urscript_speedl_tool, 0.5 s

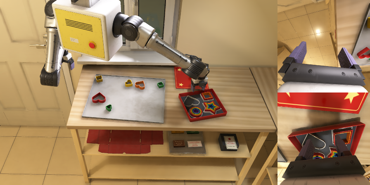R 404 1239 1345, 0 100 0, 97 0 22, 62. L -513 1171 1507, 0 100 0, 92 0 -40, 94. Base. Camera 1319, 0 69 72, 100 0 0

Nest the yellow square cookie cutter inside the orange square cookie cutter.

speedl(in_tool([0.097, -0.200, 0.001, -0.01, 0.00, -0.02]), a=5) # right
rq_move(94) # right
speedl(in_tool([0.000, 0.000, 0.000, 0.00, 0.00, 0.00]), a=5) # left
rq_move(0) # left
set_base([0.000, 0.000, 0.000])
